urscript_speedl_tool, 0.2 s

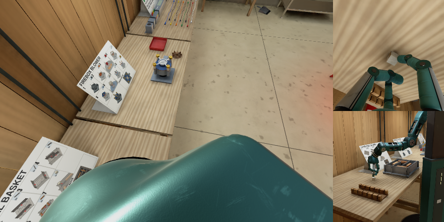R -417 799 -355, -3 99 -14, 100 4 4, 44, tips 0 25 119, 28 16 153, -29 17 152. Base. Camera 856, 0 86 52, 100 0 0

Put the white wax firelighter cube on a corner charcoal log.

speedl(in_tool([0.004, -0.001, 0.042, -0.02, 0.00, -0.12]), a=5)
rq_move(179)
set_thumb([0.000, 0.000, 0.000])
set_index([0.000, 0.000, 0.000])
set_middle([0.000, 0.000, 0.000])
set_base([0.000, 0.000, 0.00])
